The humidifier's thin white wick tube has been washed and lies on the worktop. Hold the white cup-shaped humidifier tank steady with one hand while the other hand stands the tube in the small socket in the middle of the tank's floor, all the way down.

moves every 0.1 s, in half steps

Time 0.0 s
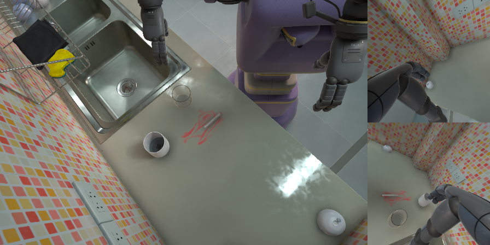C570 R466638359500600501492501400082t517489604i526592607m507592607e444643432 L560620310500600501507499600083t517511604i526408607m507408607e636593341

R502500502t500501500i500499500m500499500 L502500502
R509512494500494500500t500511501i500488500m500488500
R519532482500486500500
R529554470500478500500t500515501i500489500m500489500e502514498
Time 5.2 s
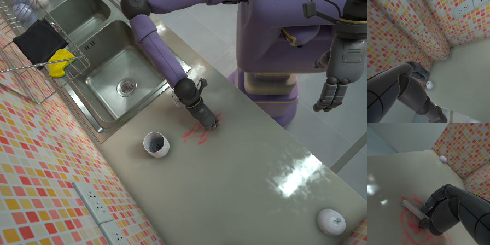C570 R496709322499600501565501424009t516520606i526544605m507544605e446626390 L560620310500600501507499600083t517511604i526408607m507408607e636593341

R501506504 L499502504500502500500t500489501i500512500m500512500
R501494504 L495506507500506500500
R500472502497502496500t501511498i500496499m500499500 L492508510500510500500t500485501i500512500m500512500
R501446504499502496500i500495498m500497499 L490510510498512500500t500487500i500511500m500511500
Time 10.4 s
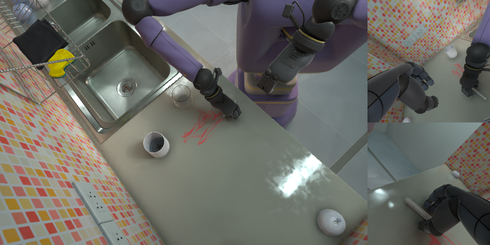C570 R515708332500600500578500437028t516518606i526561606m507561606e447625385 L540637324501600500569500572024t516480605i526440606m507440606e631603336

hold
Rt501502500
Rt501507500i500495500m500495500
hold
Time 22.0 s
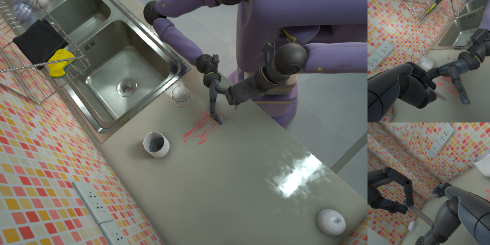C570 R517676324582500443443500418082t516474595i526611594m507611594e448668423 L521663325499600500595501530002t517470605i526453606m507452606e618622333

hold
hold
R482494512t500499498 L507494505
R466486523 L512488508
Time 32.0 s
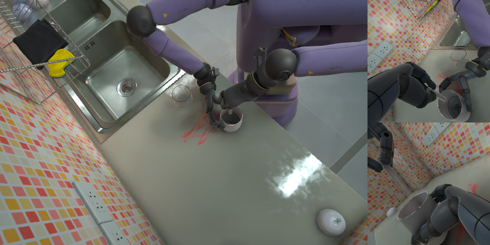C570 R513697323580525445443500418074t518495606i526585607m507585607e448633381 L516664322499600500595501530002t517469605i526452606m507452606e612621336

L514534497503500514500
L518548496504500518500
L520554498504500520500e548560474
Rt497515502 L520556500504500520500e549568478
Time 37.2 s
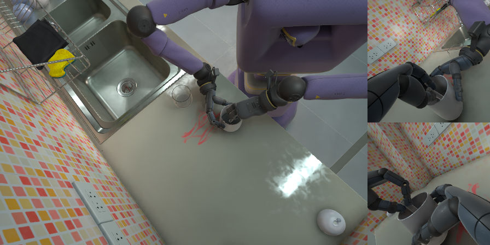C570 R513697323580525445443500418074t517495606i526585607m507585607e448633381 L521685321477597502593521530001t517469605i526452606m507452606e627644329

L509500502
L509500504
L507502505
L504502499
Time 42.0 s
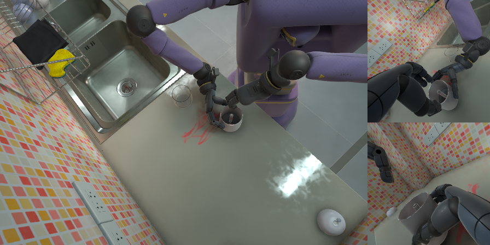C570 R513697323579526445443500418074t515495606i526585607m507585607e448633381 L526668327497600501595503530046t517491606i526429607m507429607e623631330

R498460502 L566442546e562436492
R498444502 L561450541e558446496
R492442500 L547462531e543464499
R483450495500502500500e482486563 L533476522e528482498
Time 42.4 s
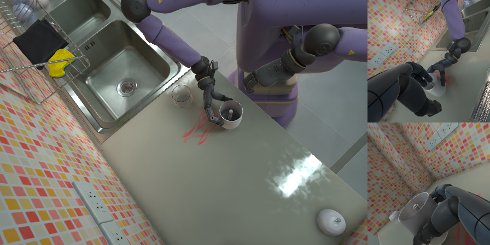C570 R512685323579526445443500418074t514495606i526585607m507585607e445627390 L538659335497600501595502530046t517491606i526429607m507429607e635620329

R476458495498504500500t502515502e483496567 L521484514e516492499
R470462494498504500500e488498564 L517488511
R452472485500506500500 L510492508
R434482479500508500500
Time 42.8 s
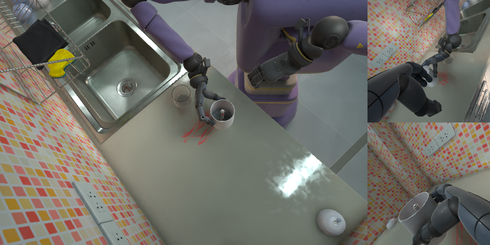C570 R503679320577526442440501420074t515496606i526585607m507585607e443625403 L541656336497600502595502530046t517491606i526429607m507429607e638618329

R420490476498510500500
R413494473498512500500
R410498471500512500500
R410498471500512500500e503486504 L502500502
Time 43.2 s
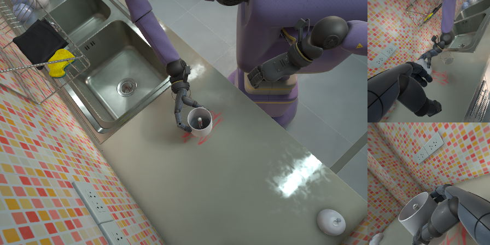C570 R484678314572526436434500425074t515496606i526585607m507585607e444620406 L540656336497600502595502530046t517491606i526429607m507429607e638618329

R411498473500512500500t502514502i500490500
R413498473498512500500
R410498471498512500500
R410500471500512500500
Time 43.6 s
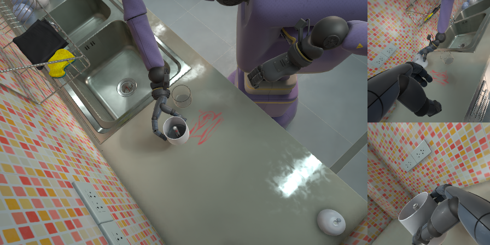C570 R464678307567526430427500431074t516495606i526585607m507585607e443621408 L541656336497600502595502530046t517491606i526429607m507429607e638618329

R415508472500512500500e493536506
R419520474500510500500e491556506
R437538480500508500500e491594524
R462552492500506500500e495628538
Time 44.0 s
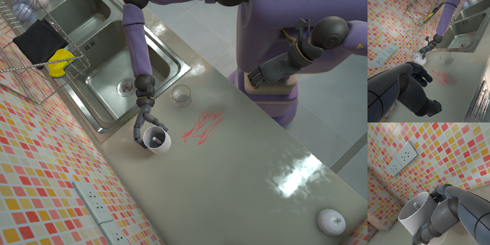C570 R448684302562526426423501436074t516496606i526585607m507585607e441634411 L541656336497600502595502530046t517491606i526429607m507429607e638619329

R481558498498504500500
R490556502
R500550500
R502536500
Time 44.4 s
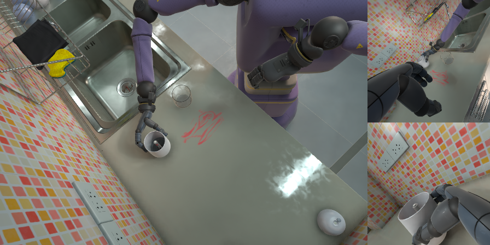C570 R446696301561525425422500437074t516496606i526585607m507585607e443655415 L540656336497600502595502530046t517491606i526429607m507429607e638618329

R502522502
R502508502t502514502
hold
hold
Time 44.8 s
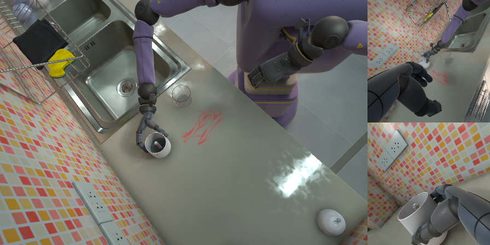C570 R447698301561525425422500437074t517496606i526585607m507585607e444657415 L541656336497600502595502530046t517491606i526429607m507429607e638618329

hold
R502504502502500500500
Rt500507501i500495500m500498500
Rt499500500i500501500m500501500
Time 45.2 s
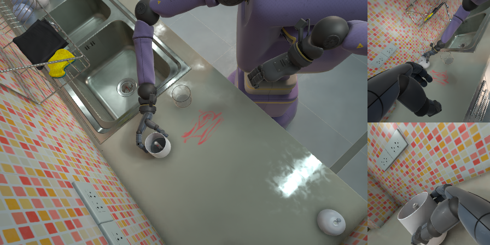C570 R447698301561526425422500437074t518495606i526585606m507585606e444657415 L541656336497600502595502530046t517491606i526429607m507429607e638618329

Rt500498500i500502500m500502500
Rt500496499i500504500m500504500
Rt500493497i500511497m500511497
Rt500484492i500523489m500519491
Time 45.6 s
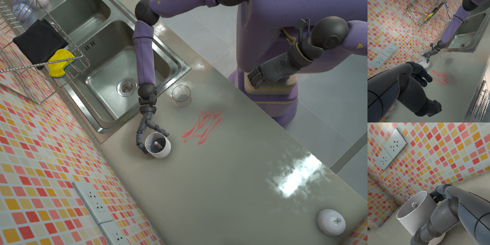C570 R447698301561526425422500437082t518490604i526593605m507593605e444658415 L541656336497600502595502530046t517491606i526429607m507429607e638618329

Rt499481489i500519489
Rt497485491m500513492
Rt498492494i500505496m500505496
Rt500497497
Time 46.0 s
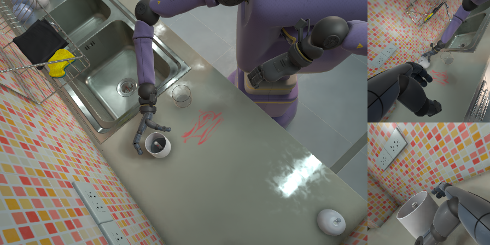C570 R447698301561526425422500437082t516473594i526609596m507609596e444657415 L541656336497600502595502530046t517491606i526429607m507429607e638618329

hold
hold
hold
hold
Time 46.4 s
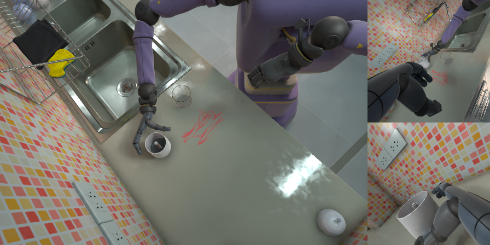C570 R447698301561526425422500437082t517472594i526609595m507609595e444657415 L541656336497600502595502530046t517491606i526429607m507429607e638618329

R498494509
R491484516
R484472524
R481460528
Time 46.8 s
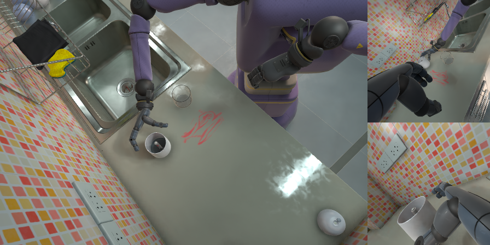C570 R444694305561526425422500437082t517472594i526609595m507609595e442650415 L540656336497600502595502530046t517491606i526429607m507429607e638618329

R482446530e494360460
R480432531e506350458
R478424531e516374470
R483426526e522402485
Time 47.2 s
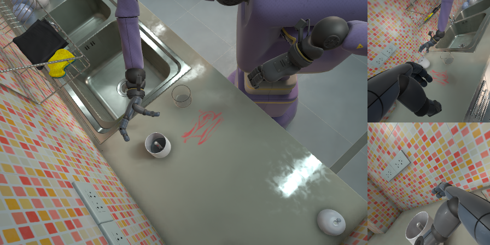C570 R439680311561526425422500437082t517472594i526609595m507609595e443621408 L541656336497600502595502530046t517491606i526429607m507429607e638618329

R489438518
R493452514
R496468509
R499486504
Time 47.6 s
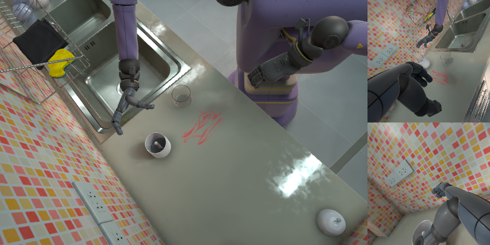C570 R437671313561526425422500437082t517472594i526609595m507609595e447609408 L541656336497600502595502530046t517491606i526429607m507429607e638618329

hold
hold
hold
hold
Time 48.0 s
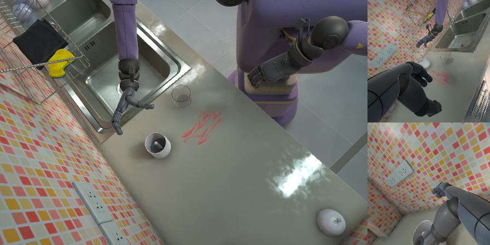C570 R437671313561526425422500437082t517472594i526609595m507609595e447609408 L541656336497600502595502530046t517491606i526429607m507429607e638618329

hold
R504500501
hold
R502500502
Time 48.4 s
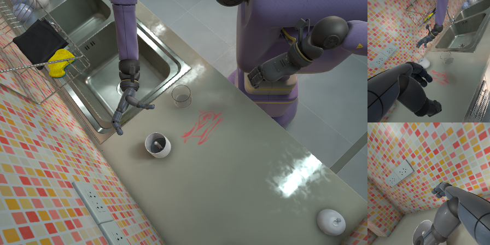C570 R437671313561526425422500437082t517472594i526609595m507609595e447609408 L541656336497600502595502530046t517491606i526429607m507429607e638618329

hold
hold
hold
hold
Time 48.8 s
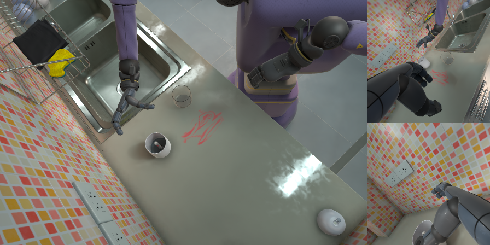C570 R437671313561526425422500437082t517472594i526609595m507609595e447609408 L541656336497600502595502530046t517491606i526429607m507429607e638618329

hold
hold
hold
hold
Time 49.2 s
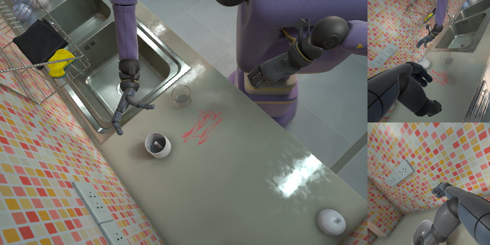C570 R437671313561526425422500437082t517472594i526609595m507609595e447609408 L541656336497600502595502530046t517491606i526429607m507429607e638618329

hold
hold
hold
hold
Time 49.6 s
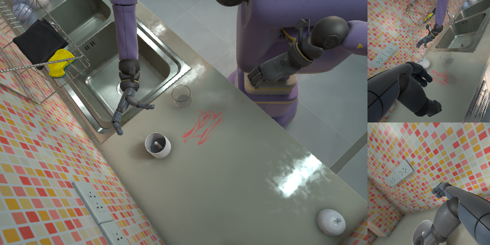C570 R437671313561526425422500437082t517472594i526609595m507609595e447609408 L541656336497600502595502530046t517491606i526429607m507429607e638618329

hold
hold
hold
hold
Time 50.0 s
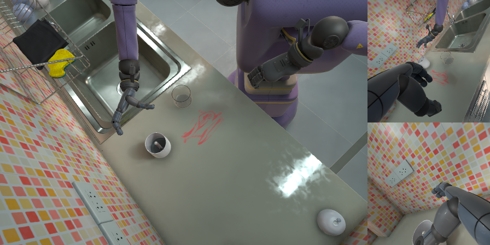C570 R437671313561526425422500437082t517472594i526609595m507609595e447609408 L541656336497600502595502530046t517491606i526429607m507429607e638618329

done
